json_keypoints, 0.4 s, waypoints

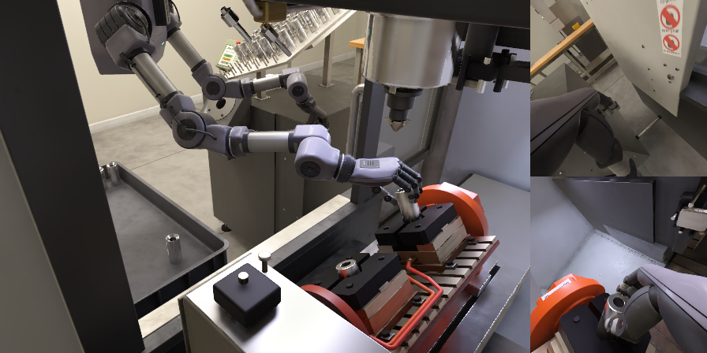R 718 -604 274, 63 -12 -76, 74 -20 64, 33, tips 17 23 124, 23 72 125, 5 70 126, -12 65 122, -32 66 109. L 627 91 114, -8 -12 -99, -83 -54 13, 96, tips 15 12 123, 26 -105 124, 5 -106 125, -16 -106 122, -40 -102 103. Base. Camera 392 -1325 751, 2 86 -50, 100 -3 -1
{"right": {"points": [642.4, -589.2, 365.9, 698.8, -598.5, 257.1, 738.1, -608.9, 291.3], "thumb": [16.7, 23.0, 124.2], "index": [22.7, 72.0, 125.1], "middle": [5.0, 70.3, 125.5], "ring": [-12.4, 65.1, 121.9], "little": [-32.1, 66.2, 108.8]}, "left": {"points": [636.4, 105.1, 232.6, 579.3, 59.2, 121.2, 675.5, 122.2, 106.3], "thumb": [15.0, 12.0, 123.1], "index": [25.9, -105.4, 124.4], "middle": [5.0, -106.2, 125.3], "ring": [-16.1, -106.4, 121.7], "little": [-39.7, -102.0, 103.2]}, "base": [0.0, 0.0, 0.000]}

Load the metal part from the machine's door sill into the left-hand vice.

{"right": {"points": [641.8, -588.1, 367.1, 703.0, -599.0, 262.6, 732.2, -606.6, 287.8], "thumb": [16.4, 30.1, 122.6], "index": [22.2, 68.4, 124.6], "middle": [5.0, 68.0, 125.6], "ring": [-12.6, 65.0, 121.9], "little": [-31.7, 66.3, 108.8]}, "left": {"points": [636.8, 104.6, 232.6, 579.6, 58.6, 121.3, 675.9, 121.6, 106.3]}, "base": [0.1, 0.1, 0.000]}
